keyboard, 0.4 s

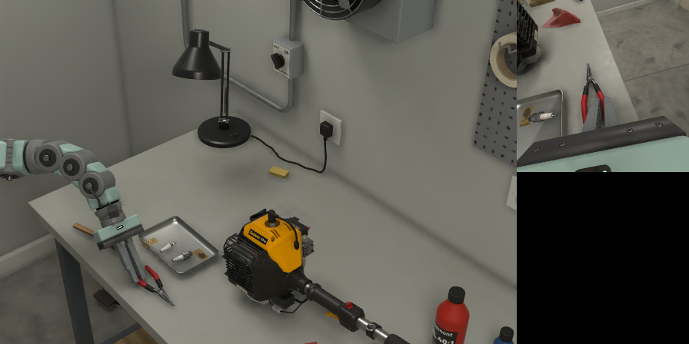R -307 1361 1449, 39 76 -52, -79 -1 -61, 9. Base. Camera 1379, 0 58 81, 100 1 0

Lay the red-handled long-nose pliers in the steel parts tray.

> d1 r24 x9
